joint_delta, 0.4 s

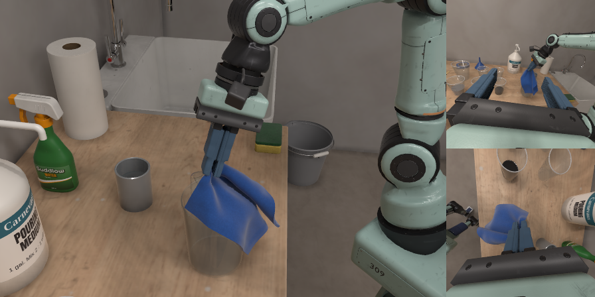R joints 59 -16 45 101 4 58 103, 352 -280 234, 37 6 -93, 80 -53 29, 5. L joints -54 -46 -21 134 28 22 118, 230 76 378, 54 -84 -7, -84 -54 1, 94. Torso joints 305. Camera 666 134 643, -51 -63 -59, -79 61 3

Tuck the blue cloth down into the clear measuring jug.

R536609578455393466566502
